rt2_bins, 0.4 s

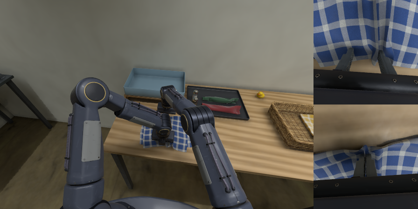R 633 32 17, 0 -1 -100, -2 -100 1, 2. L 457 34 16, 16 -1 -99, -2 -100 0, 52. Base. Head 8 45. Camera 54 12 725, 70 10 -71, 14 -99 0

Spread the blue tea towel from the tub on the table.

0 128 128 128 128 128 128 249 129 128 128 129 128 128 78 128 128 128 128 128
